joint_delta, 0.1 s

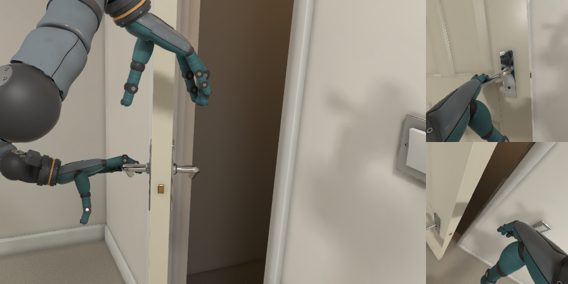R joints 111 33 -67 84 -105 103 -133, 504 -133 1221, 0 0 -100, 100 0 0, 96, tips 15 -12 123, 21 106 124, 4 106 125, -13 107 122, -28 104 102. L joints 44 56 -76 126 -22 -58 121, 489 101 943, 58 -44 -68, -82 -30 -50, 96, tips 16 36 106, 21 -131 106, 4 -131 108, -12 -132 103, -31 -125 84. Torso joints 732. Camera 253 -829 1387, 42 85 -31, 90 -42 6

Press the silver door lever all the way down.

R500500500499500500500500 L477495522497518533563500t500500500i500502502m500500500r500502502l500500500
